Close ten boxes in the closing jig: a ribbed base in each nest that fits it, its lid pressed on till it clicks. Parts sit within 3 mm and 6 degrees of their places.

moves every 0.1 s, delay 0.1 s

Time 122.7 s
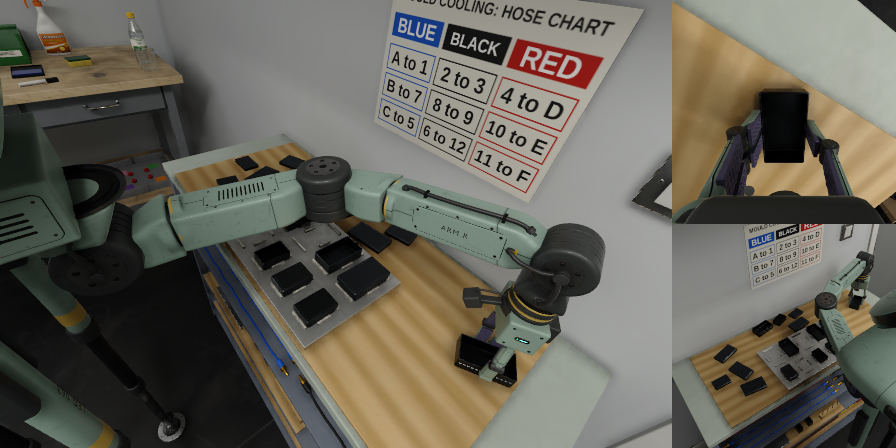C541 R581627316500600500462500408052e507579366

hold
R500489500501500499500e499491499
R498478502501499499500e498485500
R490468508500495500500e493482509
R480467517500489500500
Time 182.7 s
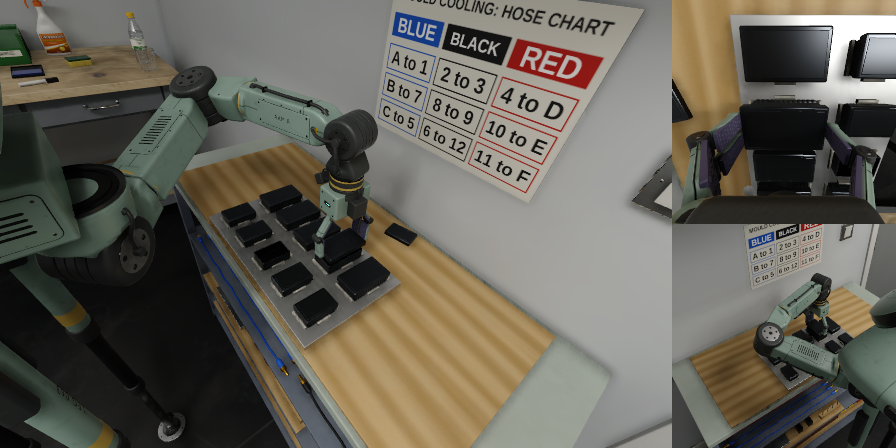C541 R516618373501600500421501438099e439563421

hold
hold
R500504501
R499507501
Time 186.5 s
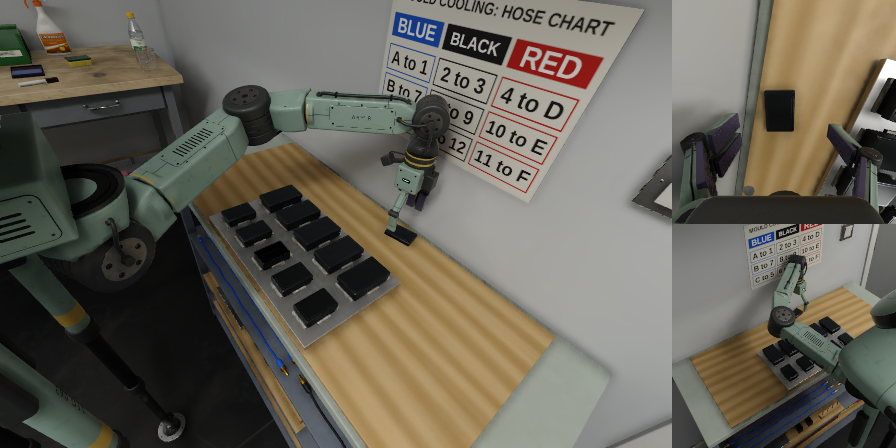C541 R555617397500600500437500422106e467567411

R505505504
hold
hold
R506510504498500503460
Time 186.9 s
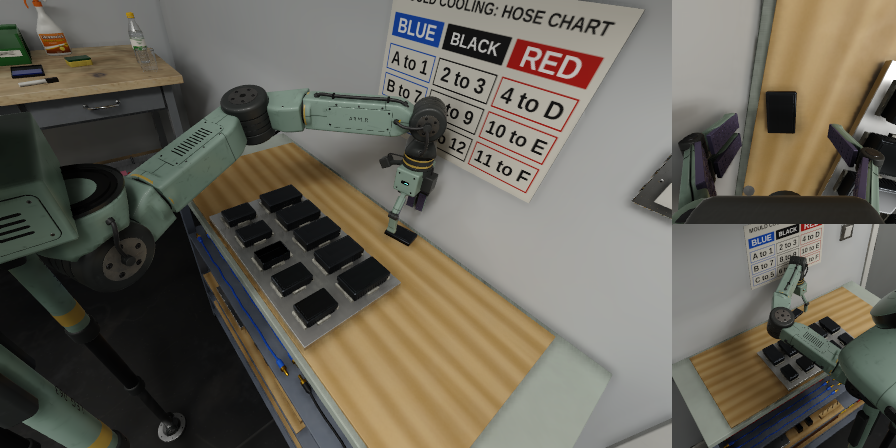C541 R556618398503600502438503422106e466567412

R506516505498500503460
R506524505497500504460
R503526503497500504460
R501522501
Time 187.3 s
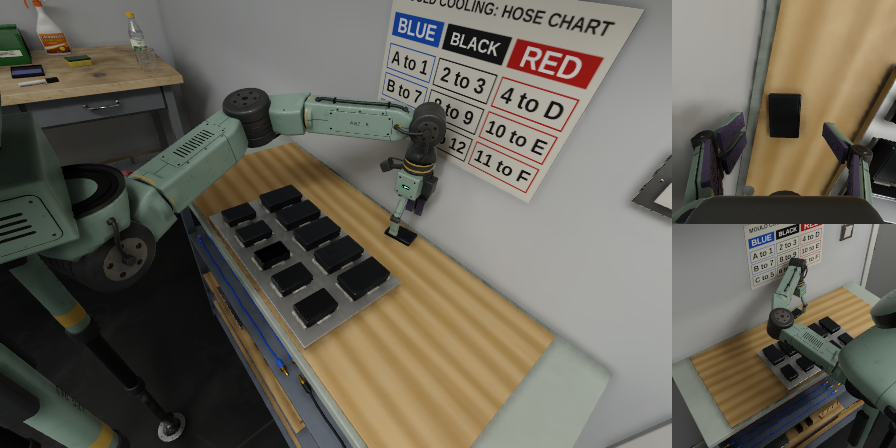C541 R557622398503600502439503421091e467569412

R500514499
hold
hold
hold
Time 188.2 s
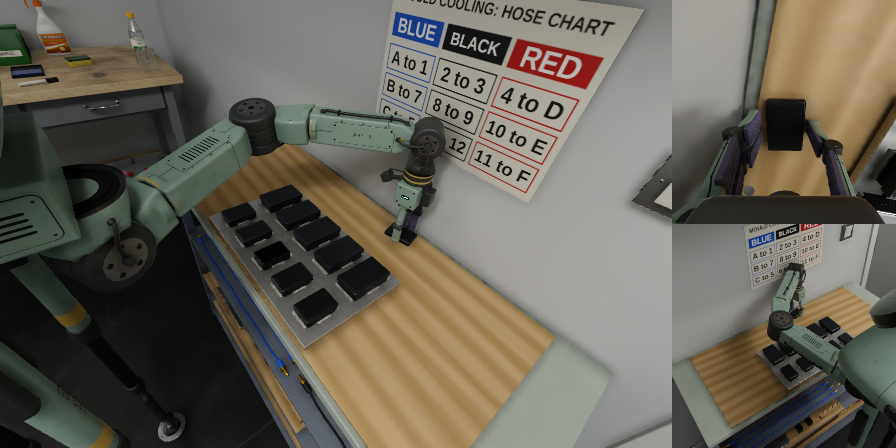C541 R557628399500600500439500421055e468573412

hold
hold
hold
hold
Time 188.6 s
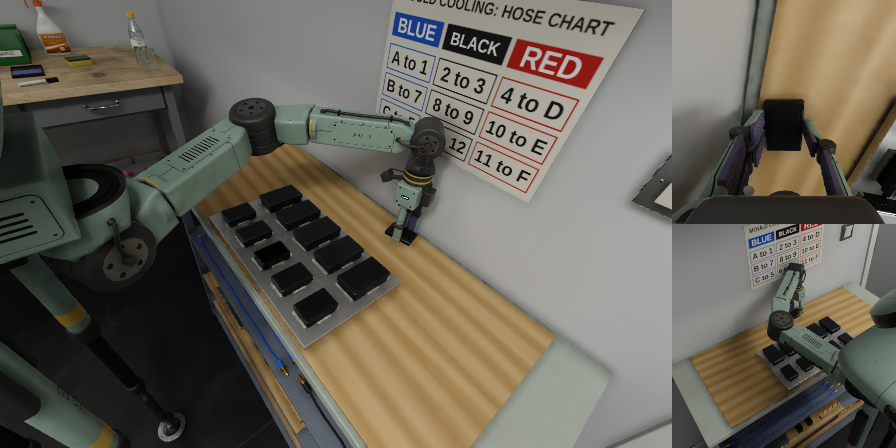C541 R557628399500600500439500421047e468573412

hold
hold
R500490500e499491498
R498478500500499500500
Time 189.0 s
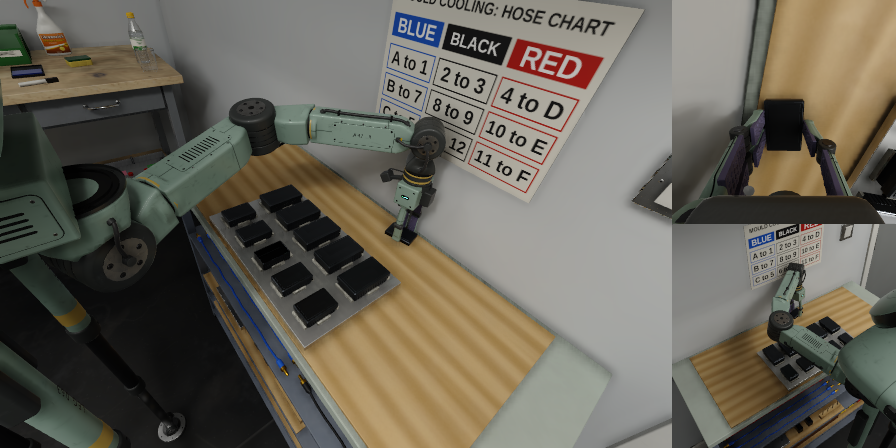C541 R557628399500600500439500421047e468573412

R488469495500492500500
R476467491500483500500
R463476486500477500500e468479509
R454488483500476501500e461481511
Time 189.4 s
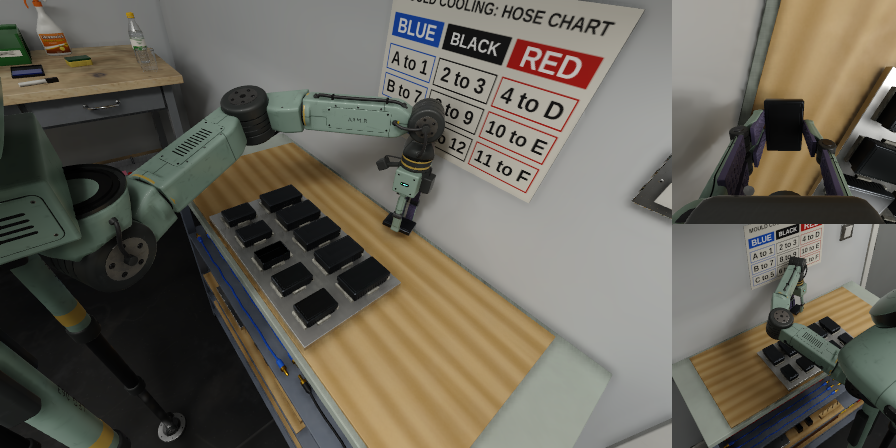C541 R553617397501600500449501414047e464566413

R450496481499475501500e458485511
R449499480499475501500e458490510
R449501480499475501500e461503511
R449501479499475501500
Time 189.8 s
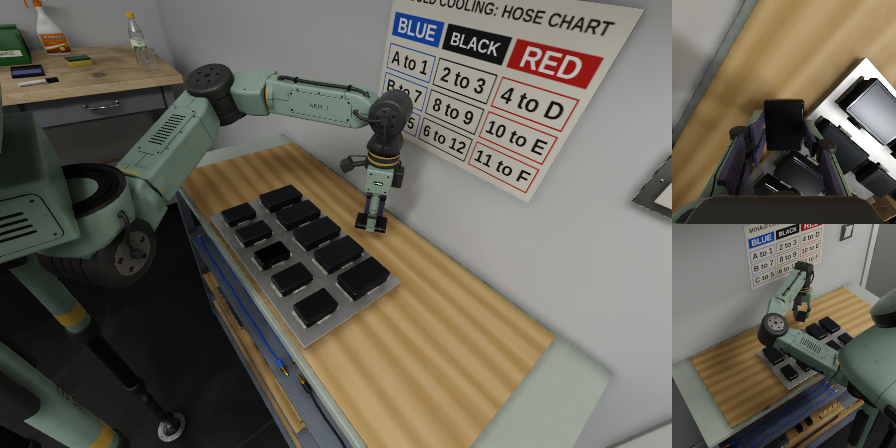C541 R532614390501600501482501402047e446559418

R449501480498475501500
R450500480499475501500
R450501480499475501500e462504504
R448501480499474501500e461506502
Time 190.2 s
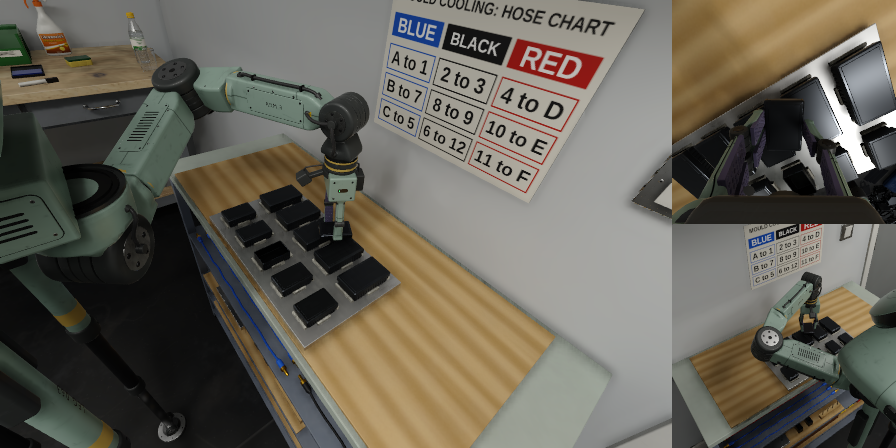C541 R511614382501600501518501402047e429559421

R448501481499474501500e458500498
R450502480499476501500e458493493
R456504482499482501500e462494492
R464507486499488501500
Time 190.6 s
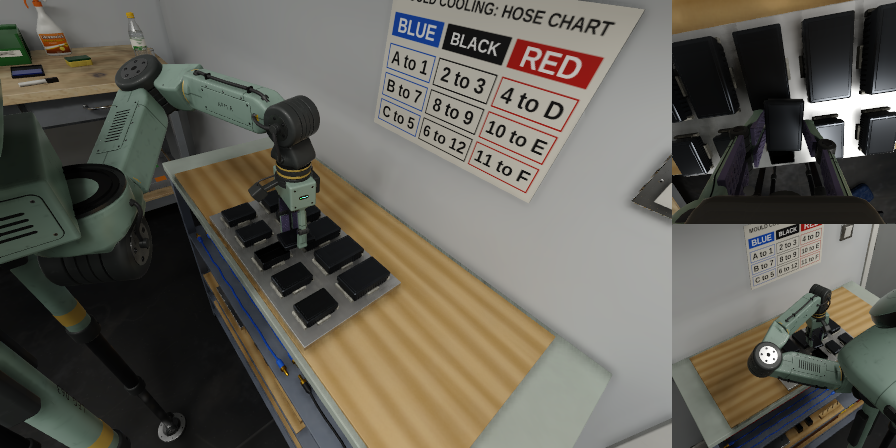C541 R490614374501600501552500415047e412558420

R479506492499494501500
R491505496
R498503499
R500503500
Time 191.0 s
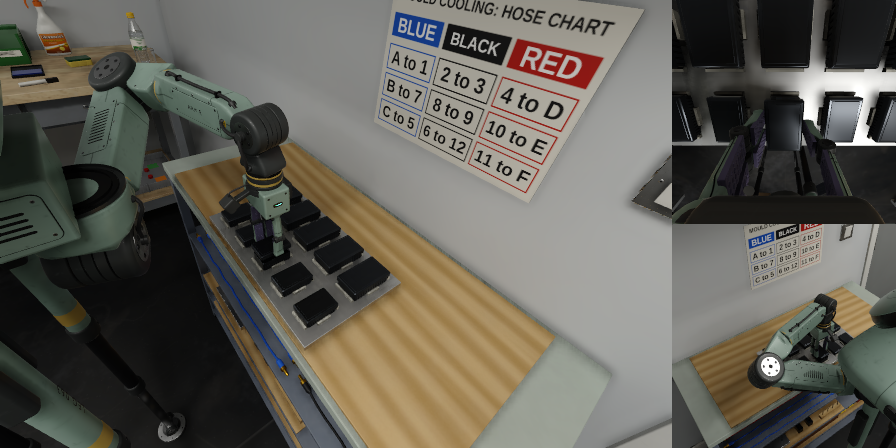C541 R479617370500600500561500421047e403558419

hold
hold
hold
R500502500
R500505500
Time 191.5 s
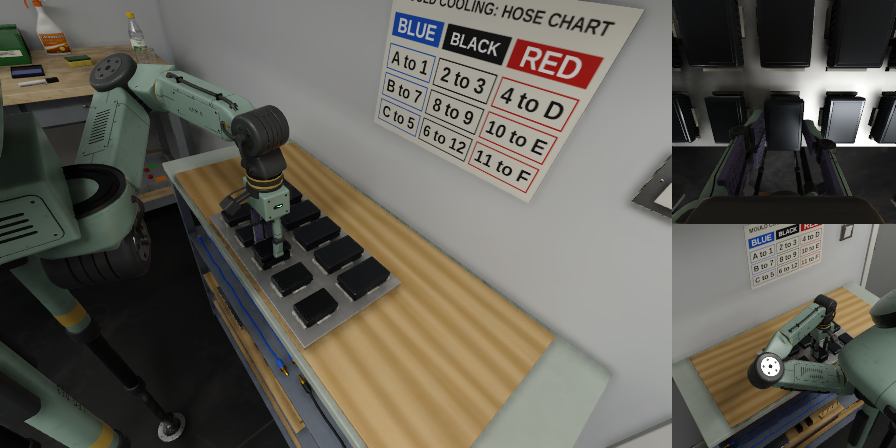C541 R479617370500600500561500421047e403559419

R500508499
R500510499
R500510500
R500510500
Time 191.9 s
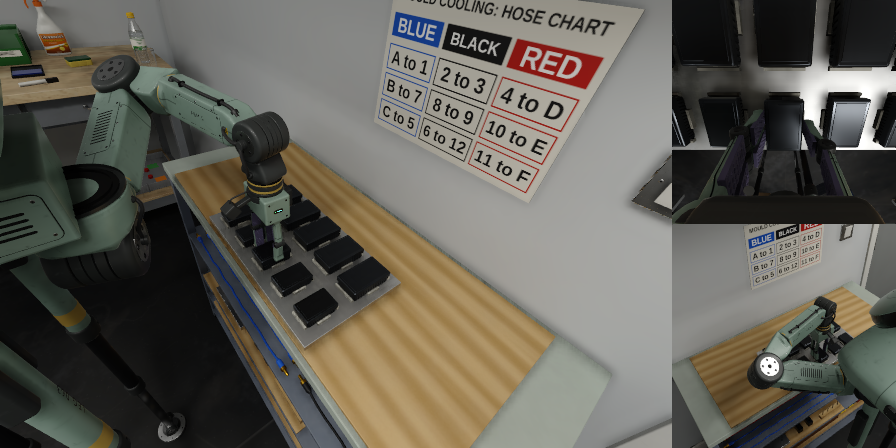C541 R479620370500600500561500421047e403560419

R500509501
R500509500
R500506500
R500503500
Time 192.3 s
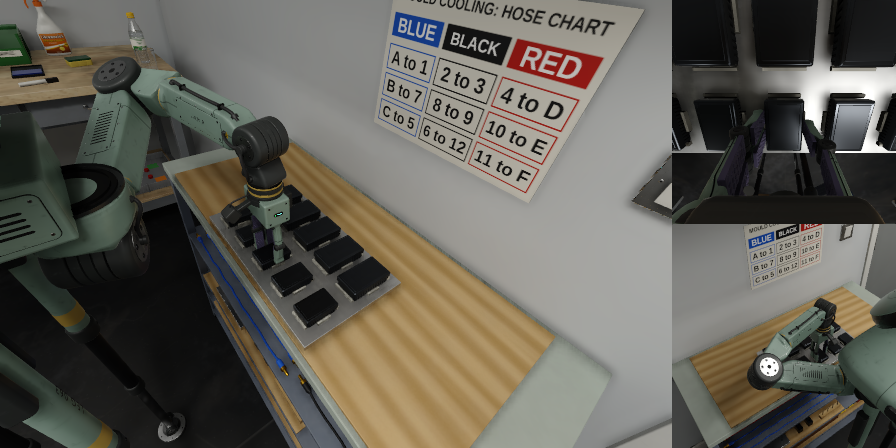C541 R479622370500600500561500421047e404561420

R500502500
hold
hold
R500502501500500500515
R500502501500500500511
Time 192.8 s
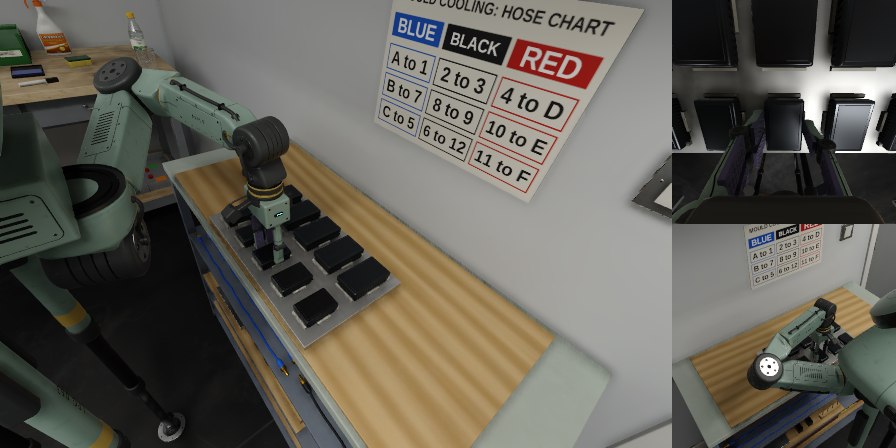C541 R479622370500600500561500421047e404561420

R500502500
hold
R500495500
R500487500
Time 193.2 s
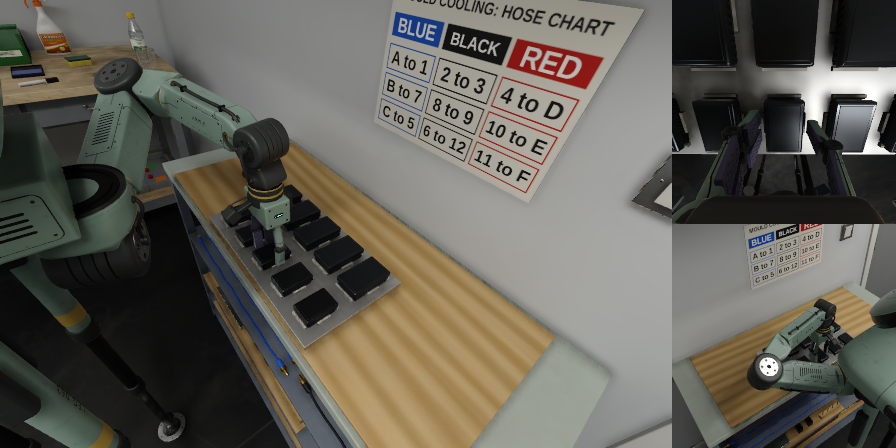C541 R479622370500600500561500421058e404561420

R500477500
R500467500e497487494
R500459500e497484493
R500456500e499483493
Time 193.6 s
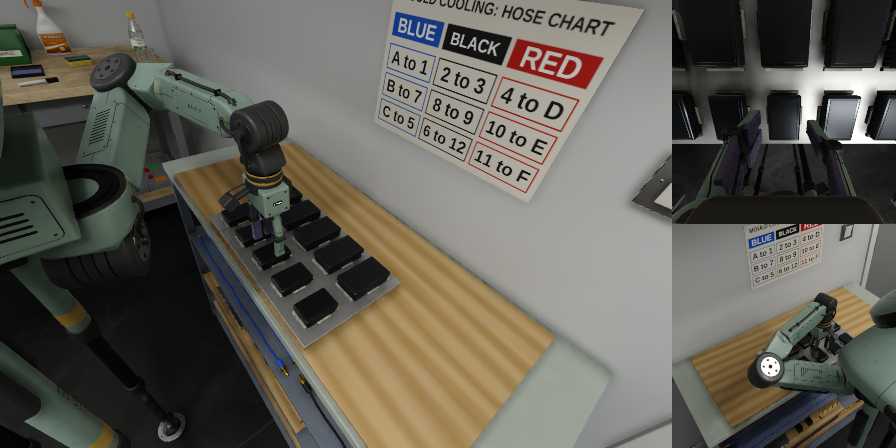C541 R479611370500600500561500421058e402556417

R500459500e500485494
R500465500e501488495
R500475500e502492496
R500486500e501495498
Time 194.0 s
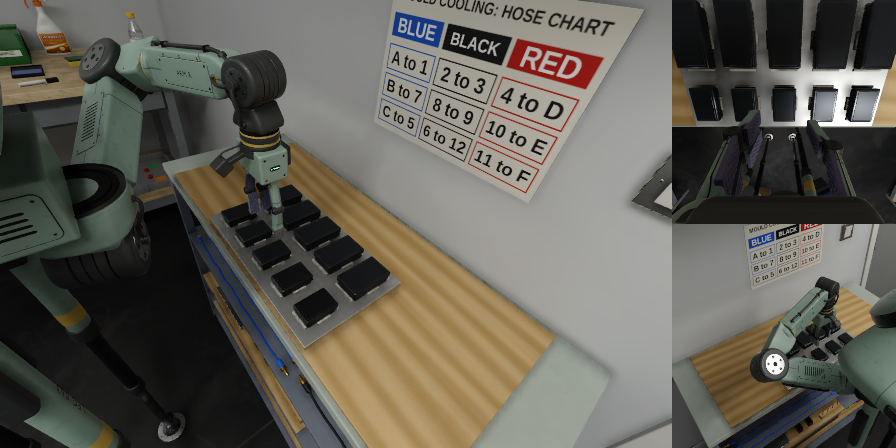C541 R479596370501600500561500421058e402552415

R500495500e501497499
hold
hold
hold
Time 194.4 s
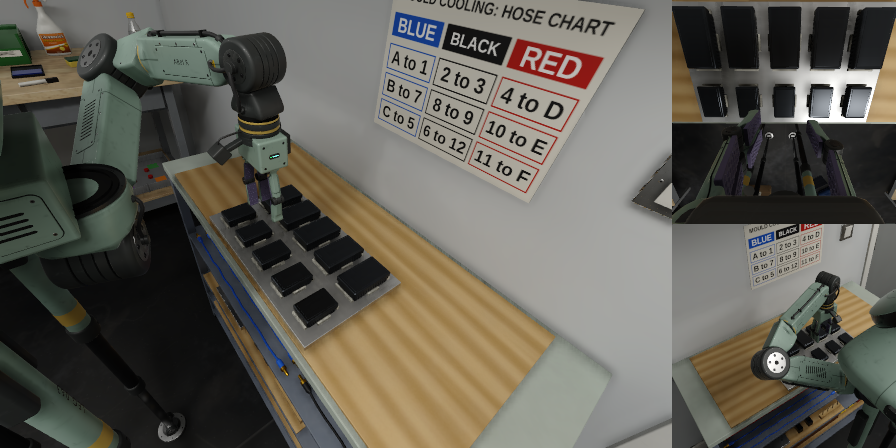C541 R479592370500600500561500421058e403550415

hold
hold
hold
hold
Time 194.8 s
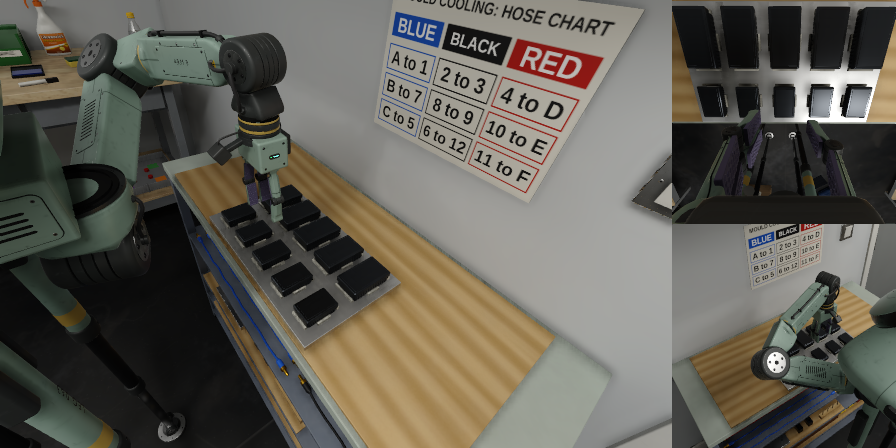C541 R479592370500600500561500421058e403550415

hold
hold
hold
hold
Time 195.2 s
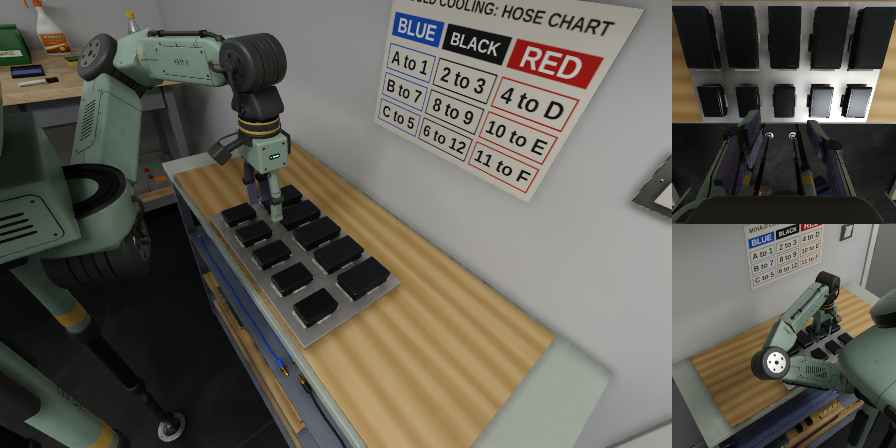C541 R479592370500600500561500421058e403550415

done
